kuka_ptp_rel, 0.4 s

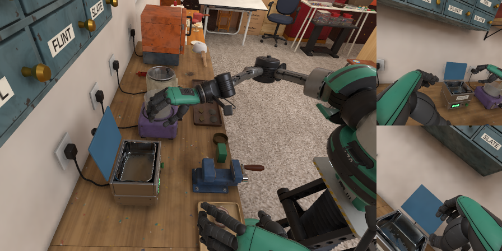R joints 79 50 -71 107 29 -48 55, 632 -120 261, 57 13 -81, 77 24 59, 37, tips 15 22 124, 21 74 125, 4 74 125, -12 74 122, -28 77 109. L joints 21 49 8 126 78 -65 49, 467 186 309, 17 -79 -59, -98 -5 -21, 96, tips 15 12 123, 21 -106 124, 4 -106 125, -13 -107 122, -28 -104 102. Torso joints 320. Camera 588 376 686, -7 -75 -66, -100 1 8

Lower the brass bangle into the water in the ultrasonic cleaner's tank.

R: PTP_REL {A1 -4.62, A2 17.85, A3 -1.69, A4 13.80, A5 3.68, A6 8.96, A7 -2.24}
R: GRIP(33.7)
R: SET_thumb({thumb_x 0.2, thumb_y 1.5, thumb_z 0.0})
R: SET_index({index_x -0.1, index_y -2.6, index_z 0.0})
R: SET_middle({middle_x 0.0, middle_y -1.3, middle_z 0.0})
R: SET_ring({ring_x 0.0, ring_y -1.3, ring_z 0.0})
R: SET_little({little_x -0.1, little_y -2.4, little_z 0.0})
L: PTP_REL {A1 0.10, A2 0.02, A3 -0.08, A4 0.02, A5 -0.04, A6 -0.01, A7 0.09}
